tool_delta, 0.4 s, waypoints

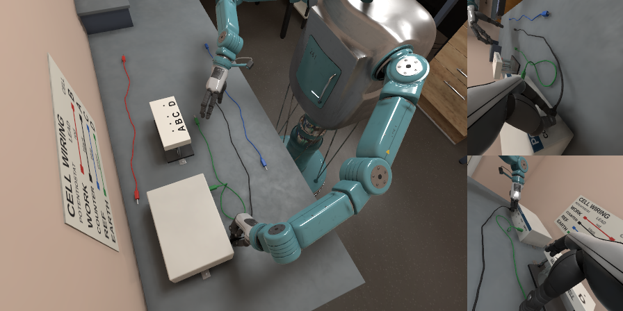R -30 707 598, -13 94 -32, -36 -34 -87, 96, tips 15 -12 123, 21 106 124, 4 106 125. L 48 783 166, -38 88 -28, 31 -16 -94, 0, tips 16 -36 123, 16 -57 125, 6 -45 63. Base. Camera 1711, 5 87 50, 100 -6 0

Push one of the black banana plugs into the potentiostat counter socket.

L503500498t502476489i505527486m500500500 B500500500
